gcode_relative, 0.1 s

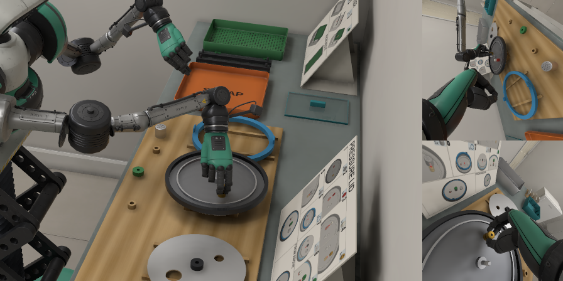R 628 -52 97, 3 0 -100, 25 -97 1, 13, tips 13 33 124, 24 61 125, 5 60 125, -10 43 56, -22 41 51. L 459 301 217, 63 13 -77, -20 98 0, 0, tips 12 -41 123, 17 -49 125, 7 -45 63, -10 -43 56, -22 -42 51. Base. Camera 781 -1453 1149, -11 83 -55, 98 17 6

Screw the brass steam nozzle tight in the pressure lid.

T1 G91 G1 X-0.3 Y-0.9 Z0.0 A0.1 B0.5 C0.5 S12.0
T1 M100 (thumb) -1.0 -6.0 1.0
T1 M100 (index) 0.0 3.1 1.0
T1 M100 (middle) 0.0 2.1 0.1
